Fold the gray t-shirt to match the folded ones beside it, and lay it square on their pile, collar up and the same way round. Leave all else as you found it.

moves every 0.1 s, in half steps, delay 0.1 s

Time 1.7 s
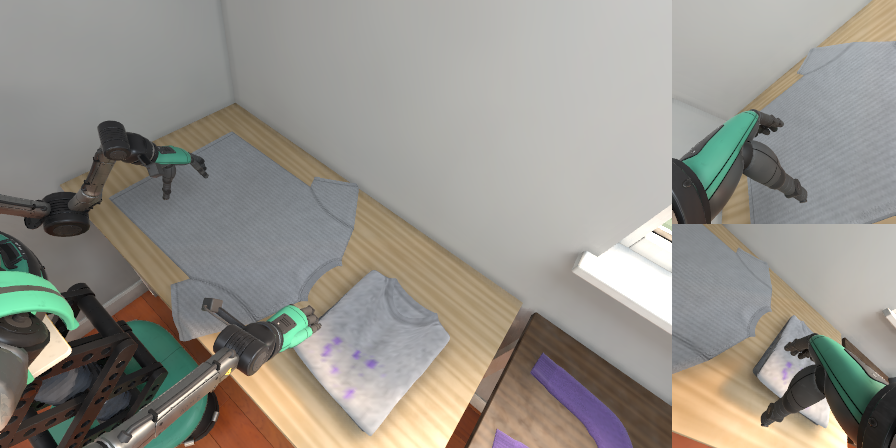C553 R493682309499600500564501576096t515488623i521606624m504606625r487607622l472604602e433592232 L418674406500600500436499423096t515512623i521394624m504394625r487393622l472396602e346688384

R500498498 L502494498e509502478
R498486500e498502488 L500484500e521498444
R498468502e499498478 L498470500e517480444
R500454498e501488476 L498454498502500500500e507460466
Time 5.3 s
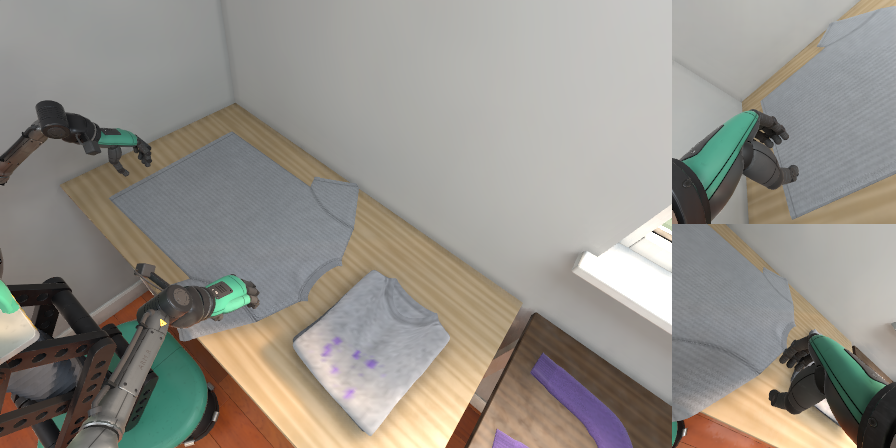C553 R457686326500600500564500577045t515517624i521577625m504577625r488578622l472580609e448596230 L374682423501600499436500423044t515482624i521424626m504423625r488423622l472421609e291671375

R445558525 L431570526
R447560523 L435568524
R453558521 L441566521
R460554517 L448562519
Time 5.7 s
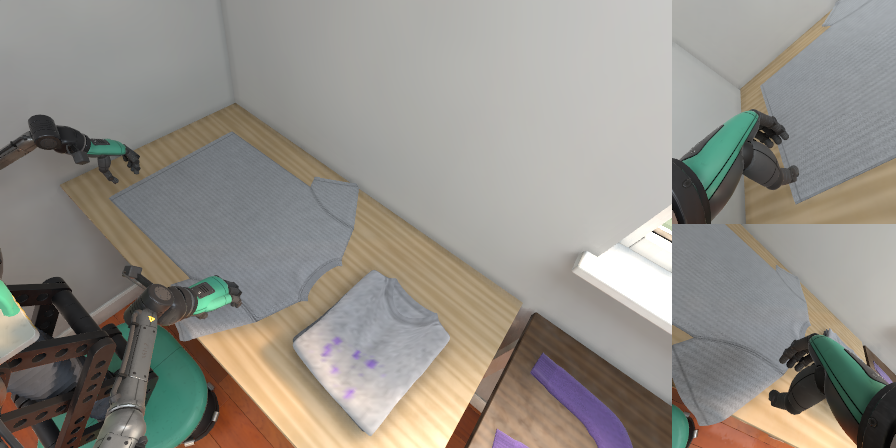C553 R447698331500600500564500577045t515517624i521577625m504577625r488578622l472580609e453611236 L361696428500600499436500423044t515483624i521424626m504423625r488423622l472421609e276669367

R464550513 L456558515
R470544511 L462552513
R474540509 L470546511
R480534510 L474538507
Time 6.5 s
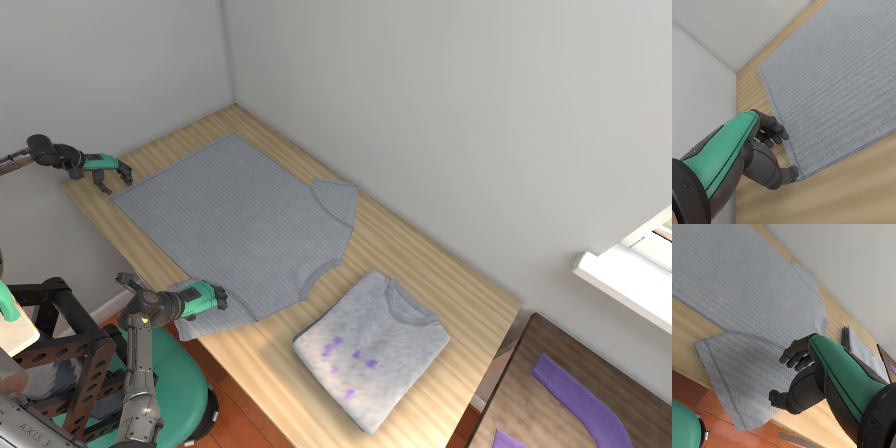C553 R438711334500600500564500577045t515517624i521577625m504577625r488578622l472580609e453627242 L351711431500600499436500423044t515483624i521424626m504423625r488423622l472421609e269666360

R494508502 L492512502
hold
hold
hold
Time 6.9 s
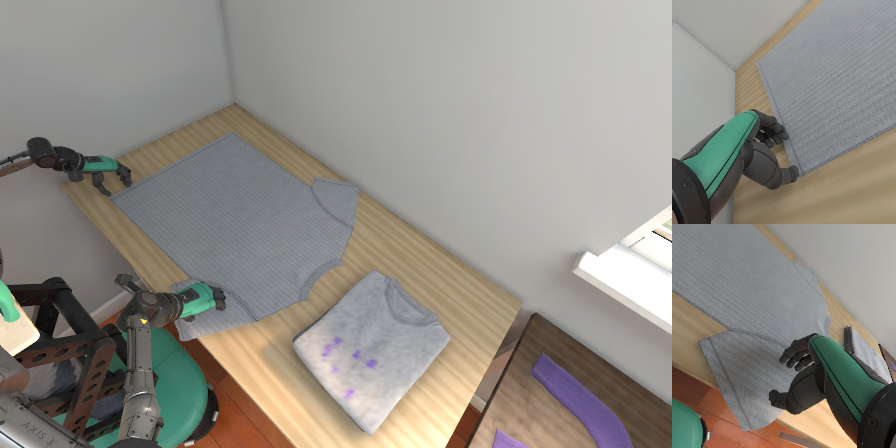C553 R437712334500600500564500577045t515517624i521577625m504577625r488578622l472580609e453628243 L349712432500600499436500423044t515483624i521424626m504423625r488423622l472421609e268665360

hold
R502504500 L500502500
R502508502 L502506502
R500512502 L502512502
R500514502 L502516502
R500514502 L502516502
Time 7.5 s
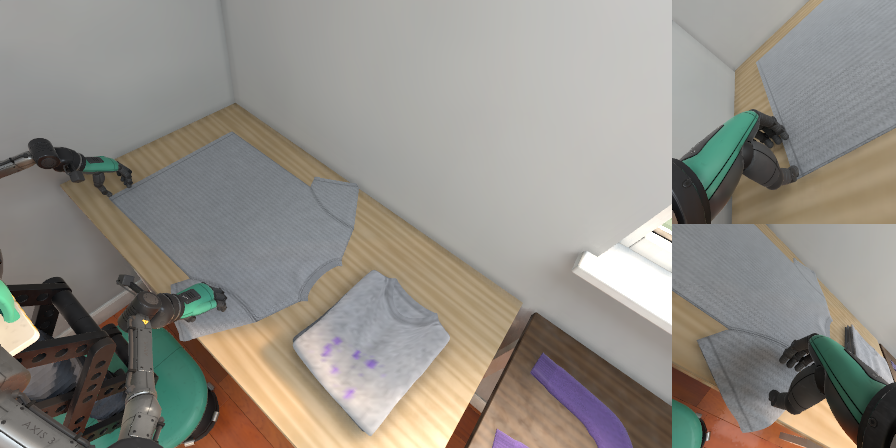C553 R437714334500600500564500577045t515517624i521577625m504577625r488578622l472580609e453629244 L350714432500600499436500423044t515483624i521424626m504423625r488423622l472421609e269666360

R502510500 L502510502
R500506500
R500502500
hold
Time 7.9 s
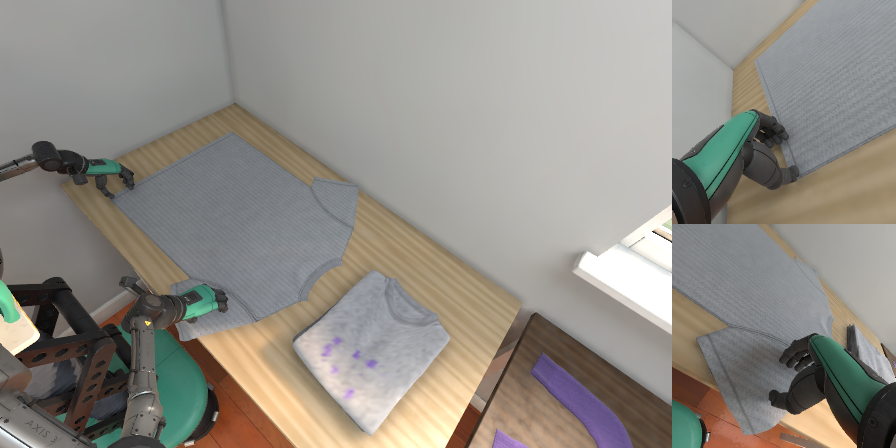C553 R438716335500600500564500577045t515517624i521577625m504577625r488578622l472580609e453630244 L350716432500600499436500423044t515483624i521424626m504423625r488423622l472421609e269666360

hold
R500502500 L500504500
R500504500 L500506500
R500506500 L500508500
R500506500 L500506500
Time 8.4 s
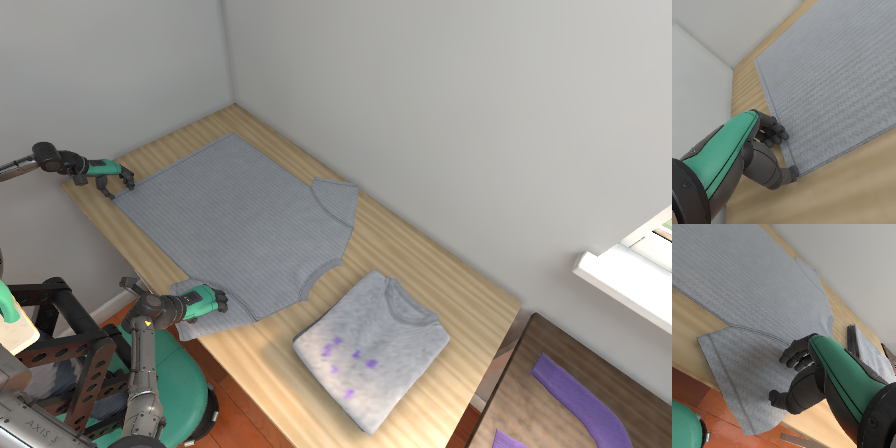C553 R438717335500600500564500577045t515517624i521577625m504577625r488578622l472580609e452631244 L350717432500600499436500423044t515483624i521424626m504423625r488423622l472421609e270666360

hold
R500502500
hold
hold
R500502500 L498504500
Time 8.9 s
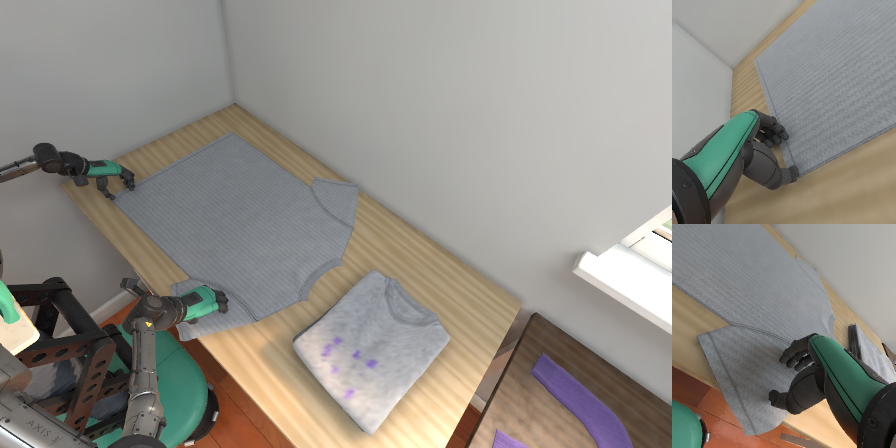C553 R438717335500600500564500577045t515517624i521577625m504577625r488578622l472580609e452631244 L350717432500600500436500423044t515483624i521424626m504424625r488423622l472421609e270666360

R500504500 L498506500
R500506500 L500508500
R500504500 L500510498
Li500499500
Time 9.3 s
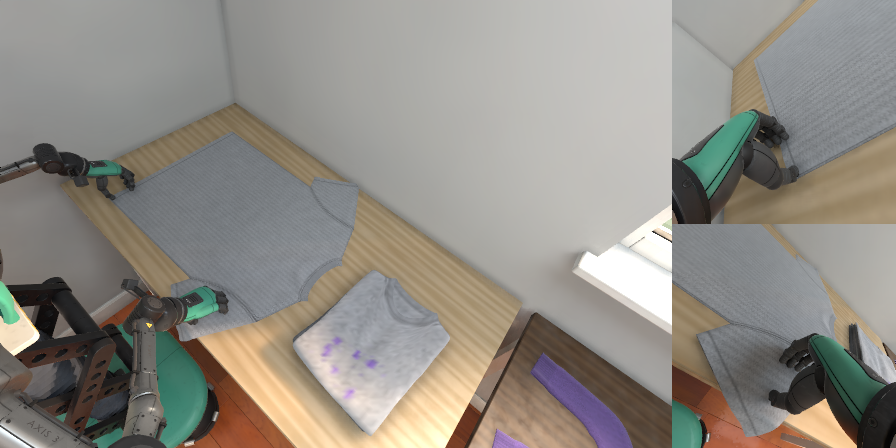C553 R438718334500600500564500577045t515517624i521577625m504577625r488578622l472580609e452632244 L350717433501600500436501423043t515483624i521424625m504424625r488423622l472421609e270666359

hold
R500502502 Lm500499501
hold
Rt500502500i500498500m500497500r500497500l500497500 Lt501497500i500502500m500502501r500503500l500503500
R502502502t500505500i500495500m500495500r500495500l500495500 L500508502t500495500i500505500m500504501r500505500l500506500
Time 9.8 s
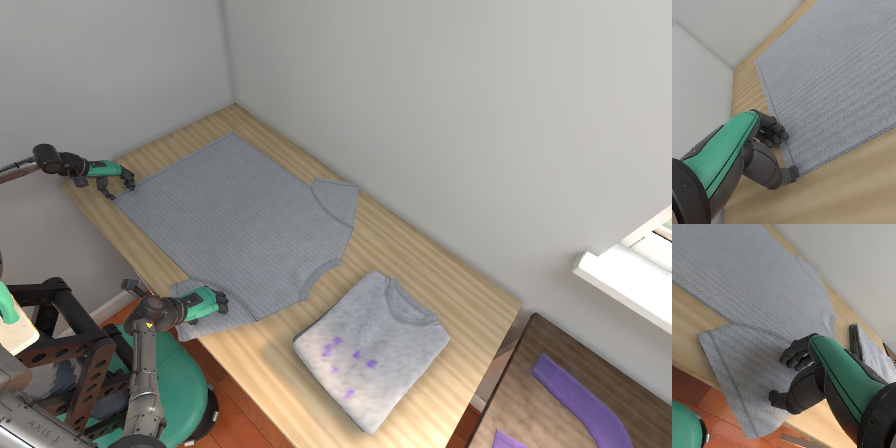C553 R438718334500600500564500577045t515517624i521577625m504577625r488578622l472579609e452632244 L350717432501600500436501423043t515483624i521424625m504424625r488423622l472422609e270666359

R504504504r500495500l500495500 L502508504r500505500
R506506506i500495500m500495500r500495500l500495500 L502510504t500496500i500505500m500505500r500505500l500506500
R506504506t500504500i500495500m500495500r500495500l500495500 L502510504t500496500i500505500m500505500r500505500l500505500
R506504506i500496500m500496500r500495500l500495500 L502508504t500496500i500505500r500505500l500505500
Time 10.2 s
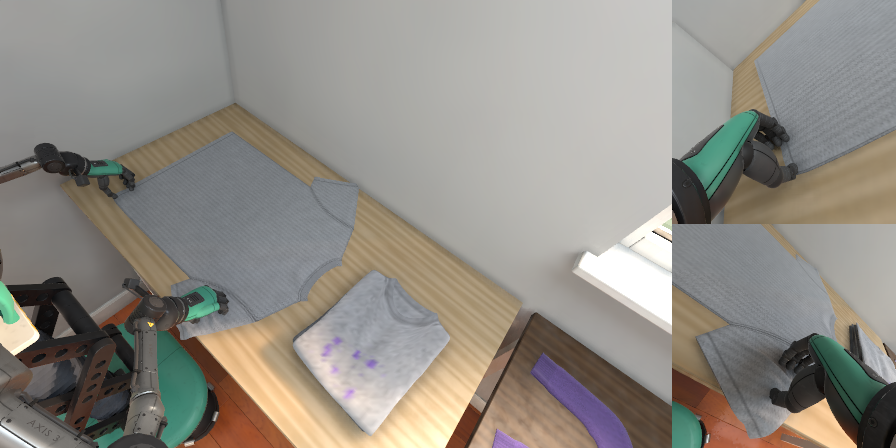C553 R438719335500600500564500577037t515520624i521571625m504572625r488572622l472573609e452632245 L351717433501600500436501423035t515479624i521429625m504429625r488429622l472428609e270667360

R506506506t500504500i500496500m500495500r500495500l500495500 L504508504t500496500i500505500m500504500r500505500l500505500
R506504506t500504500i500496500m500495500r500495500l500495500 L504510504t500495500i500505500m500504501r500505500l500505500
R506504506i500496500m500496500r500495500l500495500 L504508504t500495500i500505500m500504501r500505500l500505500
R506504506t500505500i500496500m500495500r500495500l500495500 L504508504t500495500i500505500m500504501r500505500l500505500
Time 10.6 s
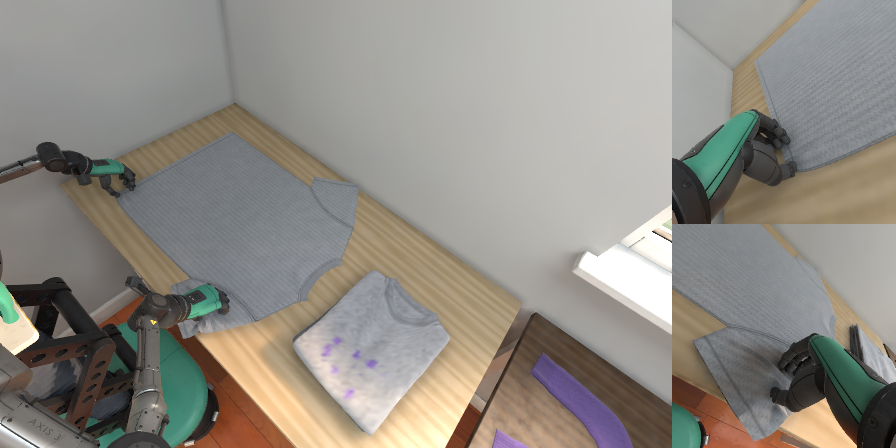C553 R439718336500600500564500577029t515522624i521566625m504566625r488566622l472567609e452633246 L352717434501600500436501423025t515475624i521434625m504434625r488435622l472434609e271667361

R506504506t500505500i500496500m500496500r500495500l500495500 L504510504t500495500i500505500m500504500r500505500l500505500
R506504506t500505500i500496500m500496500r500495500l500495500 L504510504t500495500i500505500m500504500r500505500l500505500
R506504506t500506500i500496500m500495500r500494500l500495500 L502510504t500495500i500505500m500504500r500505500l500505500
R506504508t500506500i500496500r500494500l501495500 L504510504t500494500i500506500m500504501r500505500l501505500
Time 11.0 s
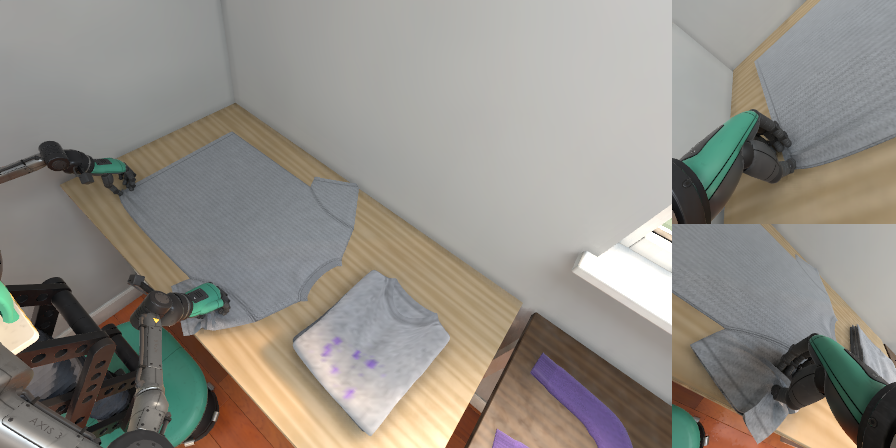C553 R440718338500600500564500577019t514527625i521561625m504561625r488559622l472560609e453633246 L353717436501600500436501423014t515469625i521440626m504440625r488442622l472441609e272667362

R508506508t501506500i500496500m500495500r500494500l501495500e504500508 L504510504t500494500i500506500m500504501r500505500l501505500
Rt501506500i500496500m500495500r500494500l500495500 Lt500494500i500506500m500504501r500505500l500505500
Rt501507499i500496500m500496500r500494500l500495500 Lt500493499i500506499m500505500r500505500l500505500
Rt500507499i500496500m500495500r500494500l500495500 Lt500492499i500507499m500505500r500506500l500505500
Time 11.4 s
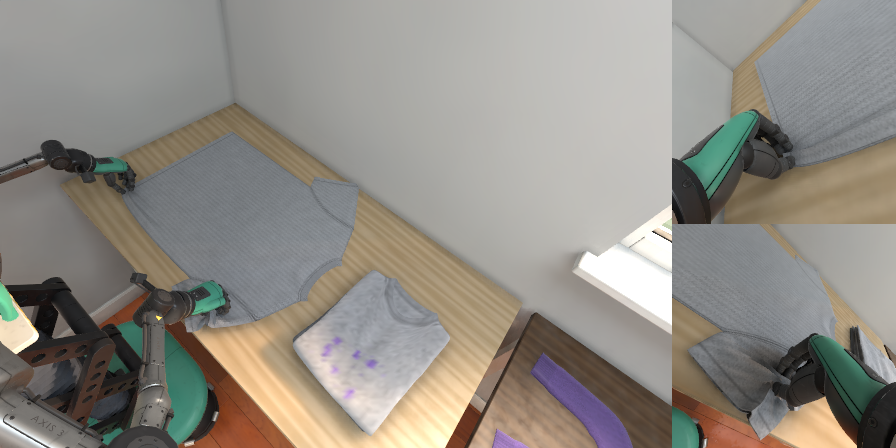C553 R441718339500600500564500577008t515532625i521556625m504555625r488551622l472554609e453633247 L353717436501600500436500423004t515465625i521446626m504445625r488448622l472447609e273667363

Rt500507500i500496500m500495500l500495500 L498510500t500492499i500507499m500505500
Ri500496500m500495500 Lt500497499m500505500
Rt500506500i500495500m500495500 Lm500503500
Rt500501499i500495499m500494499 Lt501484495i499508497m500503498
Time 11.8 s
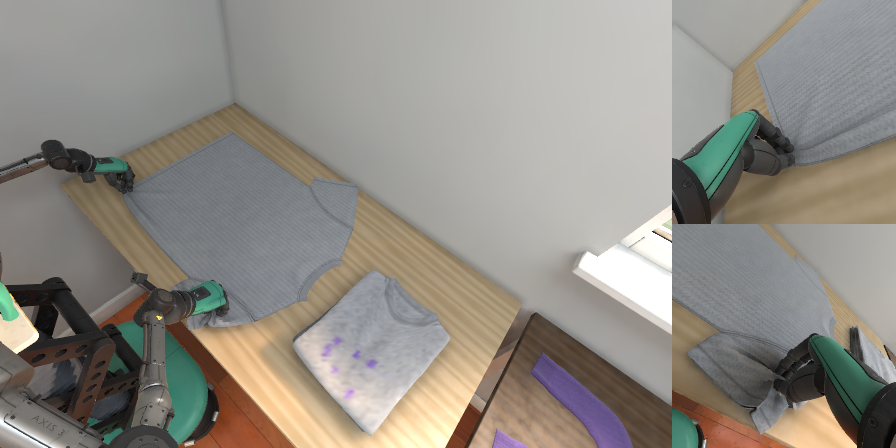C553 R441718339500600500564500577002t515535625i521553626m504551626r488547622l472549609e453633247 L353717436501600500436500423000t515465625i521449626m504450626r488453622l472451609e273667363

Rt500503499i500495499m500497499 Lt502472489i498514494m500505496
Rt502517495i499492497m501496498 Lt504463484i498518492m501507496
Rt503529489i499487494m501493496
Rt504537484i498483492m501491495
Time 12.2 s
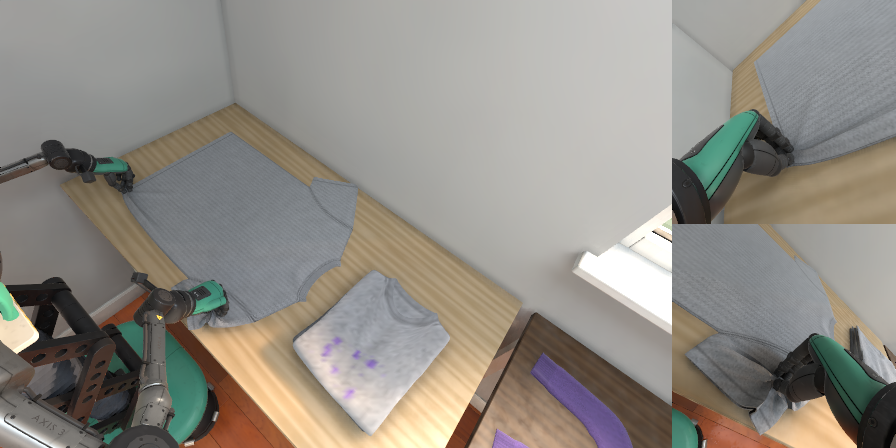C553 R441718339500600500564500577000t515535625i521551626m504550626r488547622l472549609e453633247 L353717436501600500436500423000t515463625i520449626m504450625r488453622l473451609e273667363

Lt504465483i499520491m500508496
hold
hold
Ri496482492m501489495 Lt504465483
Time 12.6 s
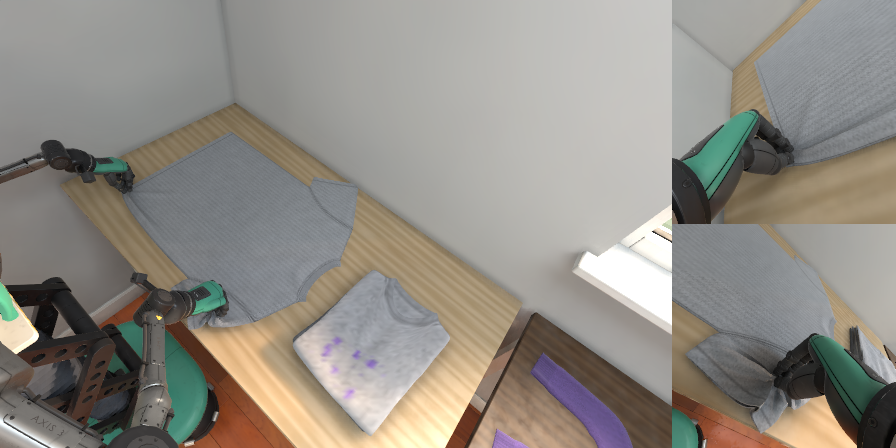C553 R441718339500600500564500577000t515538625i523551626m504551626r488547622l472549609e453633247 L353717436501600500436500423000t515463625i522449626m504450625r488453622l473451609e273667363

R500506500
R500498500t504534483 L500502500
R502488500i497481491m500489494 L502492502498500502500
R504478502498500502500 L502486504498500504500
R504472504 L502484504496500504500
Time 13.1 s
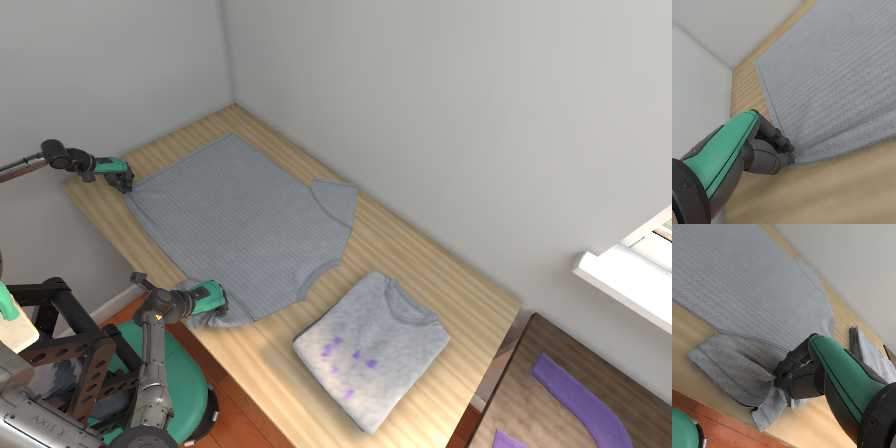C553 R441716339500600500564501577000t513538625i520552626m502550626r488547622l472549609e454631247 L353716436499600499436498423000t515463625i522449626m504450625r488453622l473451609e273667364

R504466506496500504500t506535484 L502482502496500504500
R506462506494500504500i499480491 L504480504494500504500
R510456512494500506500 L506478508494500506500
R514454518494500506500 L508478510492500508500
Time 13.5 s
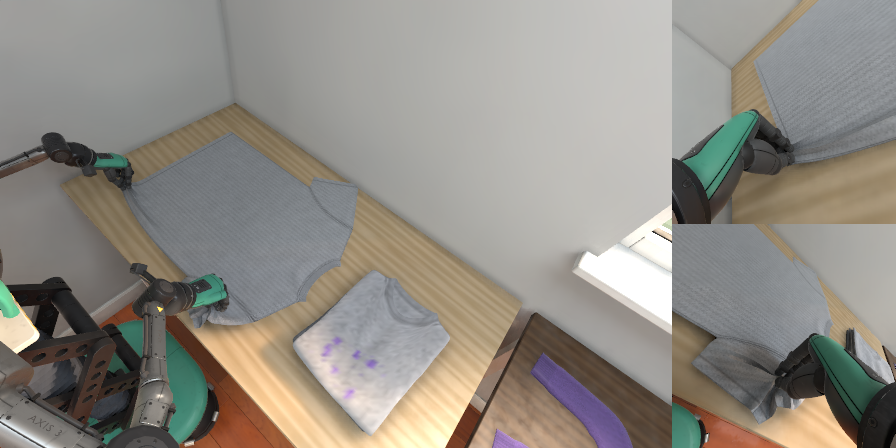C553 R442710340497600497564504577000t514539625i521552626m501550626r488547622l472549609e455628247 L354713437497600495436494423000t515463625i522449626m504451625r488453622l473451609e275667368

R519452522494500506500 L510476512492500508500
R523452527494500506500t505534483 L512476514490500508500
R527454533494500506500 L514478516490500508500
R529458537492500506500m504489494 L514480520492500508500
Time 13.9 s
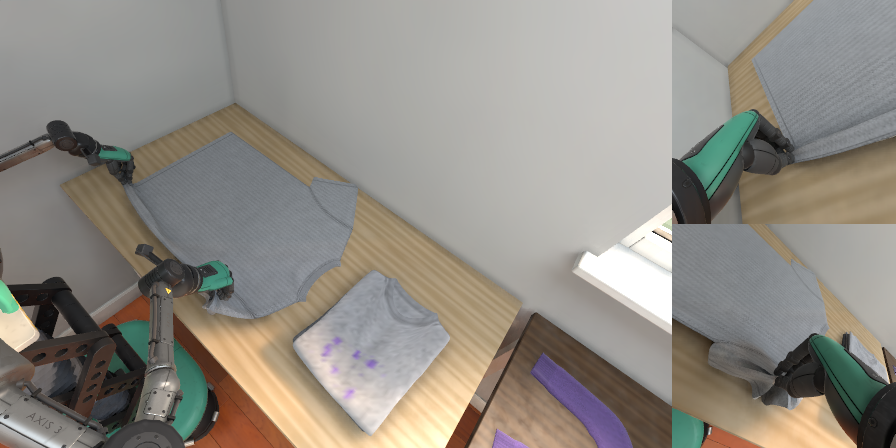C553 R447699345493599492563511577000t513539625i522551626m501550626r488547622l472549609e457627250 L356707439491599488437485424000t515462625i522449626m504451624r488453622l473451609e279667375

R533464541492500506500 L516482520492500508500
R533470541494500506500m502488494 L516484520492500508500
R533474541496500504500 L516488520492500506500
R531480539496500504500 L516490518492500506500
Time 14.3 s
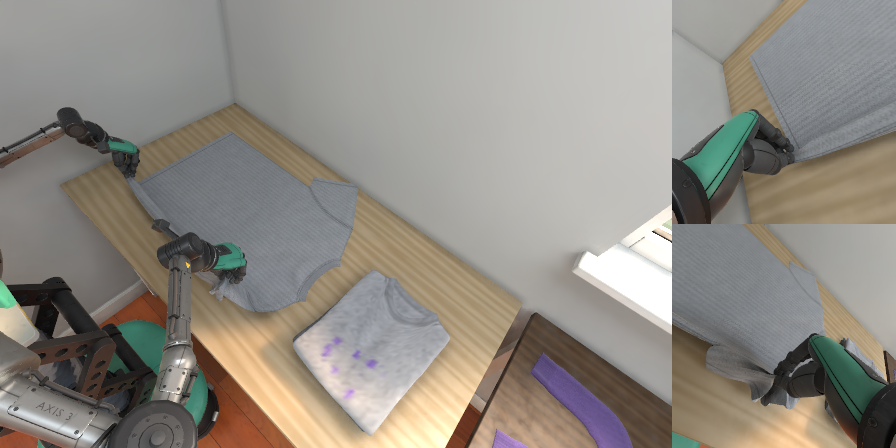C553 R454693354489599487563517576000t514540625i522551626m502550626r488547622l472549609e459629257 L359704443486597482438477425000t515462625i522449626m504451624r488453622l473451609e286666382

R527484533496500504500 L514492516494500504500
R521490525t505533484e507500528 L512494512496500504500
R514494516498500500500 L506496508
hold
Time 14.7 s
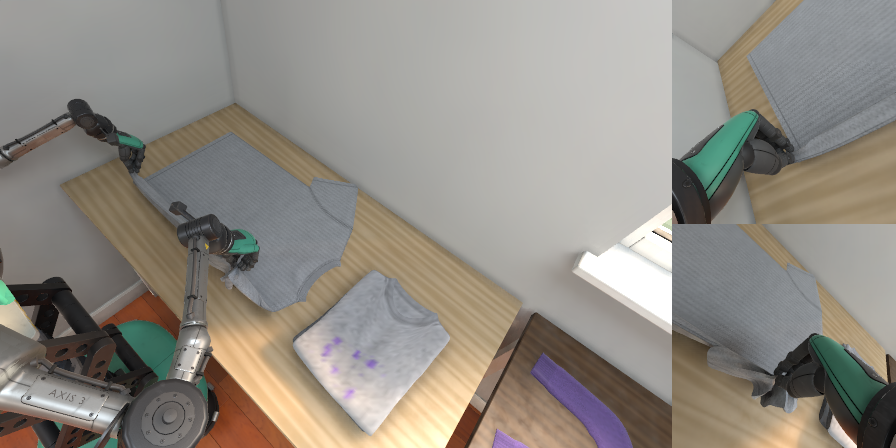C553 R458690359487598485562520576000t514541625i522552626m501550626r488547622l472549609e460629263 L361703446483596479439473426000t515462625i522449626m504451624r488453622l473451609e290665386

hold
hold
hold
hold
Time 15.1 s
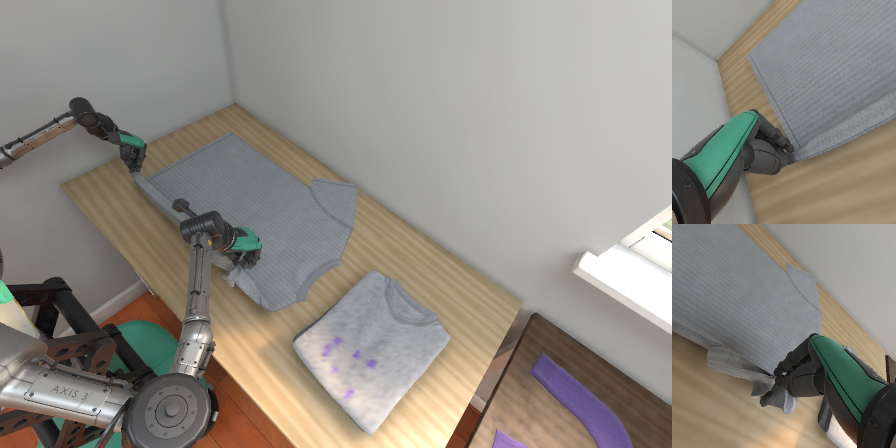C553 R458690359487598485562520576000t514541625i522552626m501550626r488547622l472549609e460629263 L361703446483596479439473426000t515462625i522449626m504452624r488453622l473451609e290665386

hold
hold
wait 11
R508498508498500502500 L504500504498500502500
R516496518 L508498508496500504500
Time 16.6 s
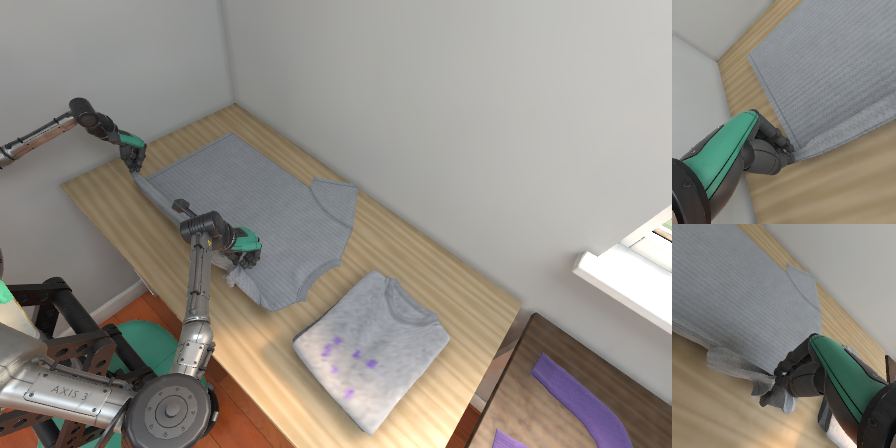C553 R458690360487598484562521575000t514541625i522552626m501550626r488547622l472549609e460630264 L361703446483596478439472426000t515462625i522449626m504452624r488453622l473451609e291665386

R525496531496500504500 L512498514496500504500
R533498539496500504500 L516500518494500506500
R539502549494500506500 L517502522492500506500
R543508553494500506500 L519502524492500506500
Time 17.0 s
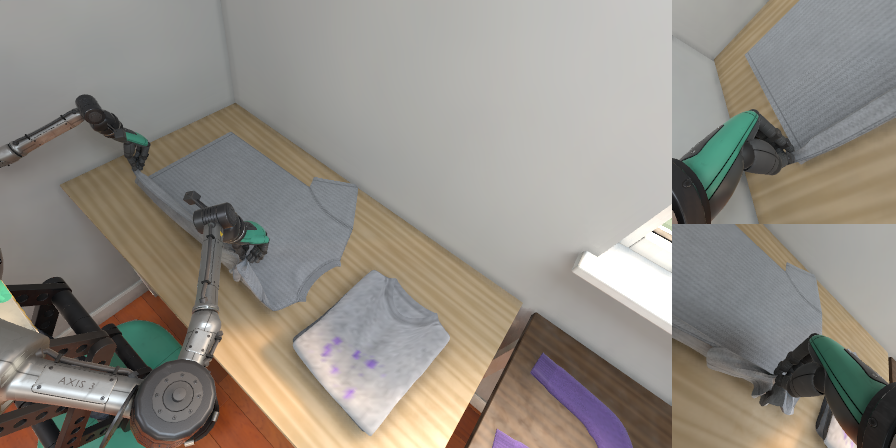C553 R465690367484597481562525575000t514541625i522552626m501550626r488547622l472549609e461632272 L364703450479594474440467427000t515462625i522449626m504452624r488453622l473451609e296664391

R545514555494500506500 L519506526492500508500
R547520555494500506500 L521508527492500508500
R545528553494502504500 L519512524492500508500
R541534549494500504500 L517516524492500508500
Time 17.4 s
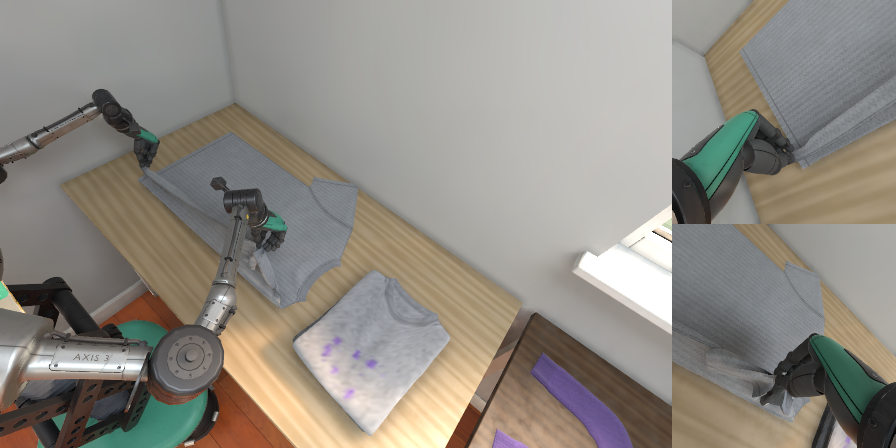C553 R473693377479595476560532573000t514541625i522552626m501550626r488547622l472549609e459634287 L368704454475592468441460430000t515462625i522449626m504452624r488453622l473451609e306661396

R537540543494500504500 L515518522492500508500
R533542539494500504500 L516520520492500508500
R527544533494500504500 L512520516492500508500
R521544527494500504500 L510518512494500506500
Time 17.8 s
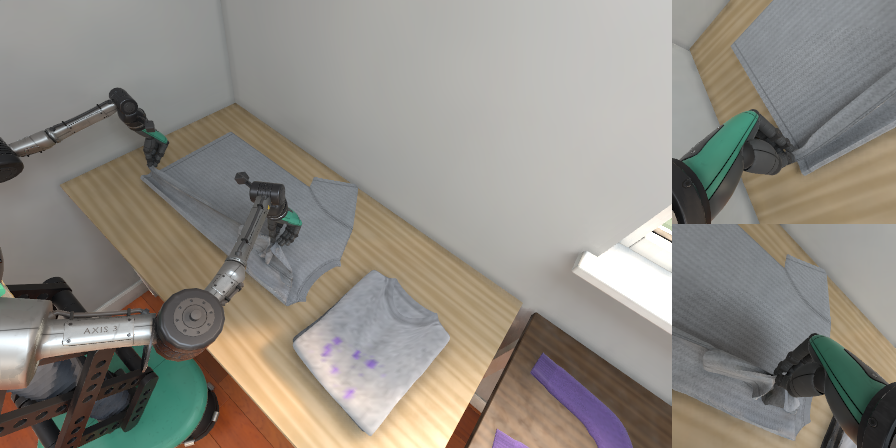C553 R480703386475592471559538571000t514541625i522552626m501550626r488547622l472549609e455636302 L371709458469587461444451433000t515462625i522449626m504452624r488453622l473451609e315657400

R516540518496500502500 L508516510496500506500
R510534512496502502500 L506516508496500504500
R508526508 L504512504496500504500
R506520506498500500500 L502508502
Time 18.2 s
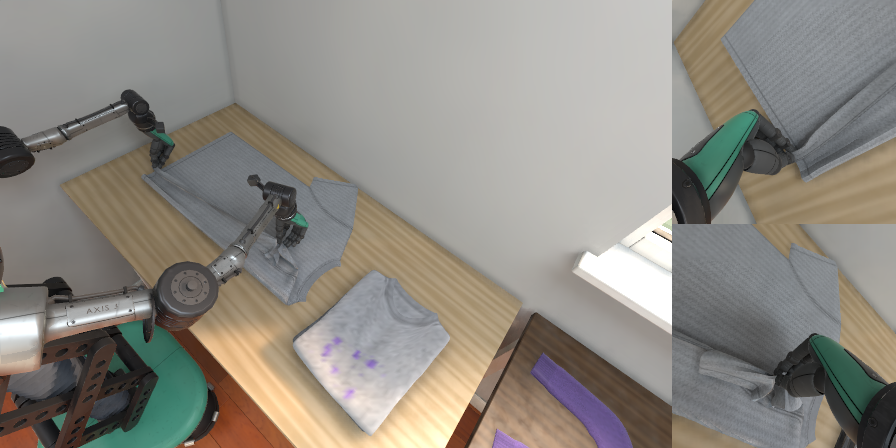C553 R483710389473591468558542570000t514541625i522552626m501550626r488547622l472549609e450636311 L373712460466584458446446435000t515462625i522449626m504452624r488453622l473451609e320654402

R504512504
R502504500500500500500 L500502500
hold
hold
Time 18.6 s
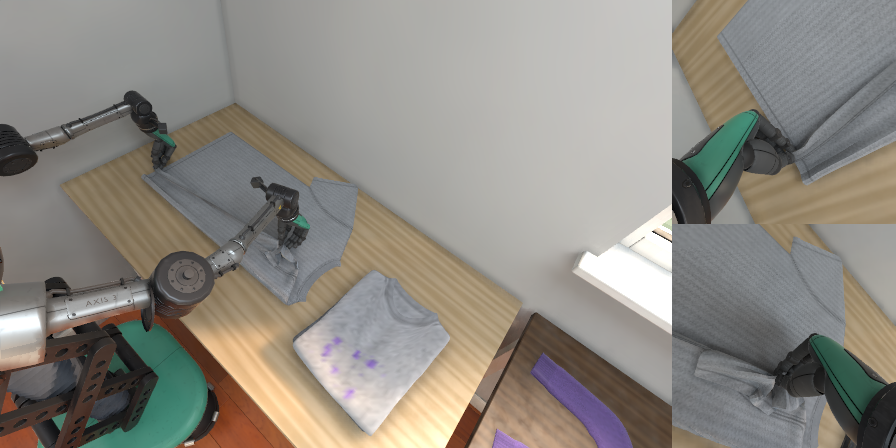C553 R483712390473590467558543570000t514541625i522552626m501550626r488547622l472549609e449636313 L373713460466584458446446435000t515462625i522449626m504452624r488453622l473451609e320653402

L500498500
hold
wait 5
R498502500 L500502500
R498506498t504525488i498486494m503493496r499504500l499504501 L500504500t503472487i498514494m501502498r499496500l499496501
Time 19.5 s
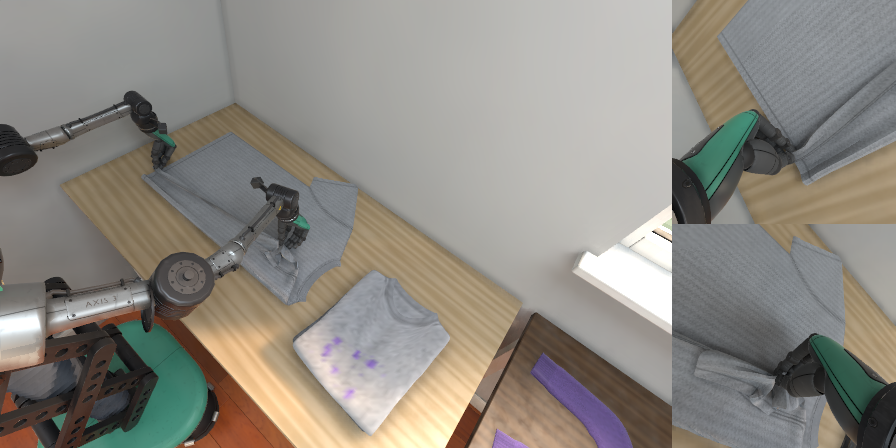C553 R483712389473591467558543570000t514541625i522552626m501550626r488547622l472549609e449637313 L373713460466584458446446435000t515462625i522449626m504452624r488453622l473451609e320653402

R498508498t502502497i499506500m502507499r498517502l498514502 L502504502t501494496i499496499m500489500r499483502l497487502
R500506498t501481500i499519501m501523500r499523501l499526501 L502502504t500515499i499482501m500477502r499471502l499475501
R502502502502500498500t500474500i499522500m501524500r500522500 L504500506t499522500i499478500m500474501r500480500l501477499
R504500506504500496500t500473501i499518499m501517499r502513499l502516498 L506500508502500498500t499524501i500481500r501490498l502484498
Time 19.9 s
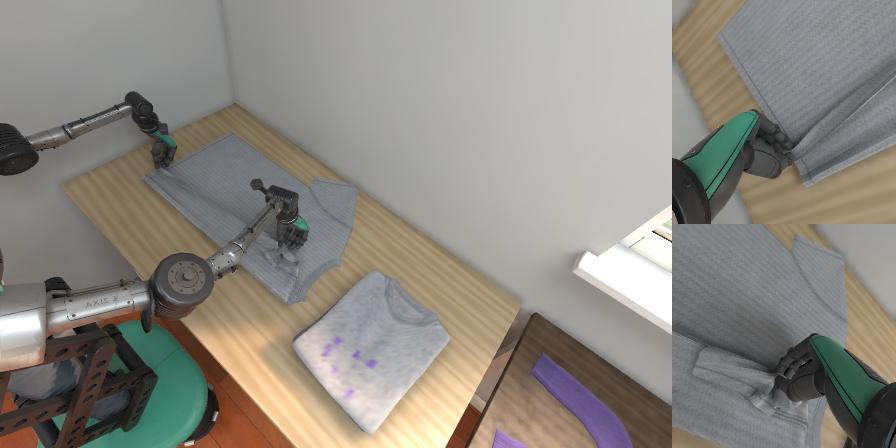C553 R483713389473591468558542570024t515528624i521567627m503568626r486568623l470571611e448637313 L373714461466584458446446435023t515472624i521435626m504432626r486429624l471429611e322653403

R508498510506500496500t500487500i500511498m501509499r501508499l502508498 L510498510504500496500t500512500i500488499m500492500r501494498l502492499
R510498512506500496500t500497500i500505499r501506499 L512498512506500494500t500503500i500495499m500498500r501495499
R512496516508500494500 L514498516508500494500l500498500
R514496516508500492500l500501500 L514500516508500494500
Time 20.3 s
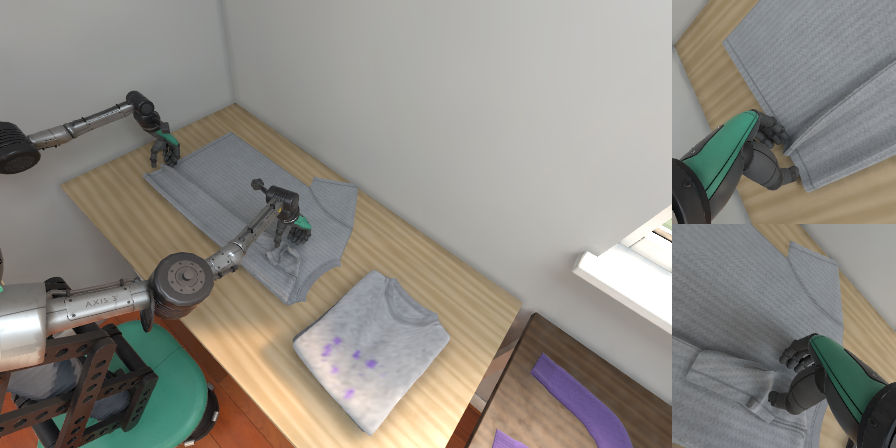C553 R485713392476593472559537572046t515516625i521577625m504577625r488577622l472579609e448637314 L376713464469587461445450433044t515483625i521424625m504424625r488423622l473421610e323652403

R516496516510500490500 L516498518510500492500
R516494518510500490500 L516498518510500490500
R516492518512500490500 L516496520512500490500
R516488518512500490500 L516494520512500490500
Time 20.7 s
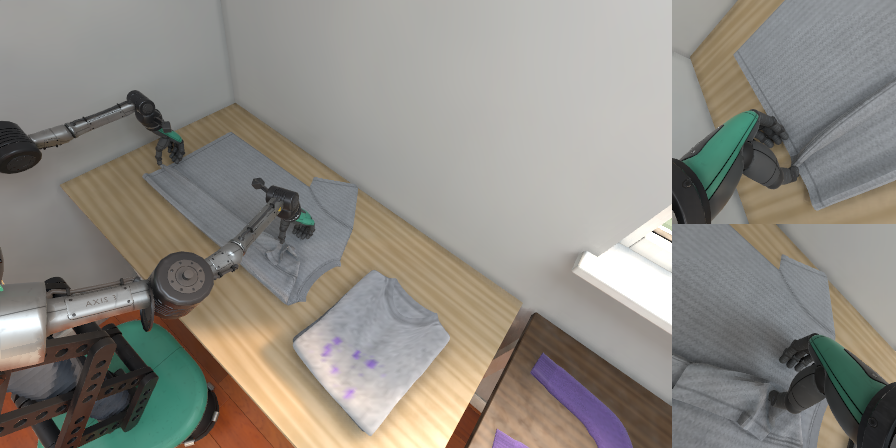C553 R489712396482596479561528574046t515516625i521577625m504577625r488578622l472580609e448637314 L379713468474591468442458430044t515483625i521424625m504424625r488423622l472421609e323652403

R516484516512500490500 L518488518514500488500
R514478516512500488500e512492484 L518482518514500486500
R512470514514500488500 L516472518516500486500
R510462512514500490500 L516462520518500486500
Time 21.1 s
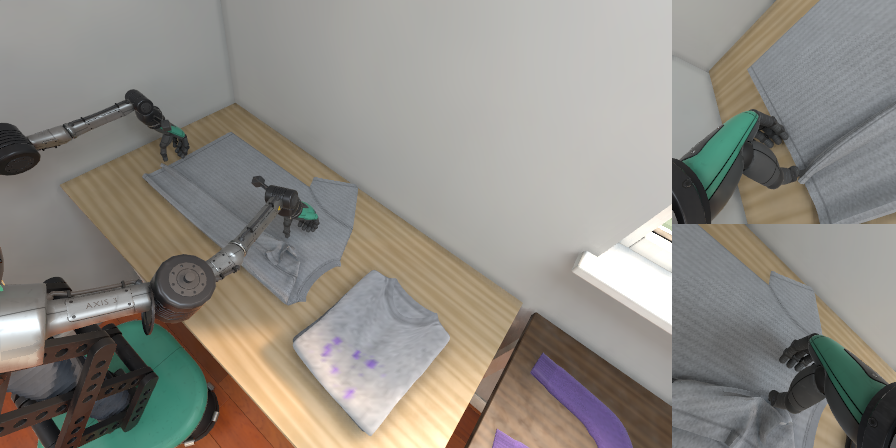C553 R492708400490599488563516576046t515516625i521577625m504577625r488578622l472580609e450636311 L383710472482596477439471426044t515483625i521424625m504424625r488423622l472421609e321653402

R508458508512500490500 L516456516518500484500
R506458506512500488500 L514452514518500484500
R504460506512500490500 L512454510518500484500
R502466504510500492500 L508458508516500484500
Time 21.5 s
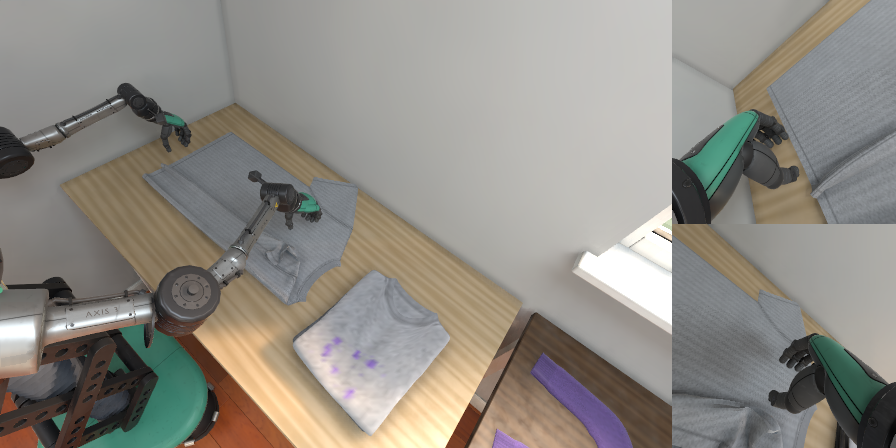C553 R494699402498600497564503577046t515516625i521577625m504577625r488578622l472580609e454635305 L387700476494599492437490423044t515483625i521424625m504424625r488423622l472421609e317655401

R502474502506500494500 L506470506514500486500
R500484498504500496500 L504478504512500488500
hold
hold
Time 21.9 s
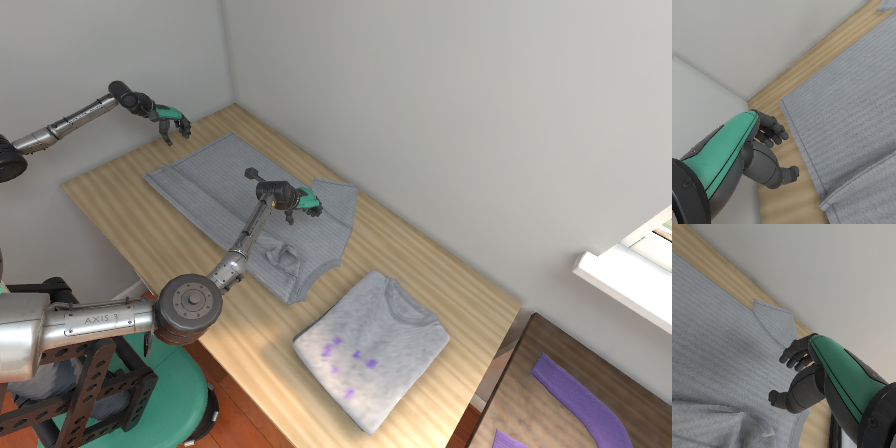C553 R494696402500600500564500577046t515516625i521577625m504577625r488578622l472580609e455635302 L387696477500600499436500423044t515483625i521424625m504424625r488423622l472421609e313658399

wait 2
R500498500 L500498498
Re504504498 L500496498502500500500e496508504
R500496500e508510496 Le494514506
Re510516494 L498500500500500500500e496522508
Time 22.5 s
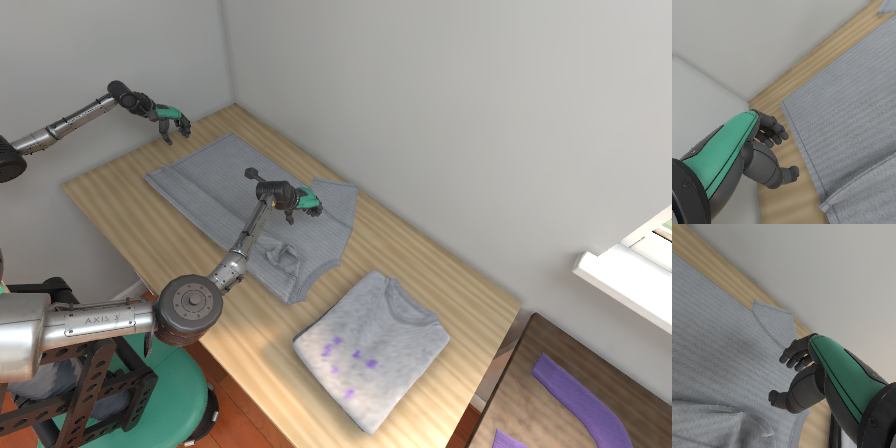C553 R494696402500600500564500577046t515516625i521577625m504577625r488578622l472580609e456636302 L387696477500600500436500423044t515483625i521424625m504424625r488423622l472421609e312659400

Re512518492 Le500524508
Re512522492 Le500528508
Re514526492 L502496500e500532512
Re516528492 Le500536514
